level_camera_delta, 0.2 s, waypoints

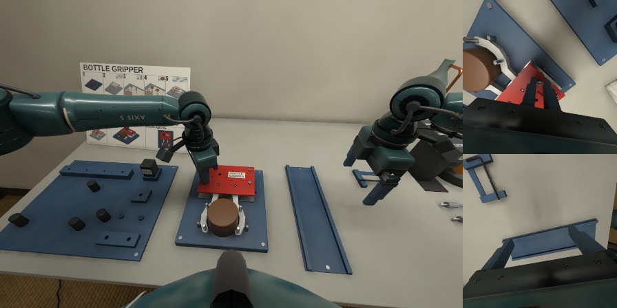R 311 343 287, 0 100 0, -9 0 -100, 110. L -76 390 335, 0 100 0, -44 0 90, 15. Base. Head 0 42. Camera 1279, 0 67 74, 100 0 0

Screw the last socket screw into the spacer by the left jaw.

R500500500 L500500500500440500500 B500500500 E499500
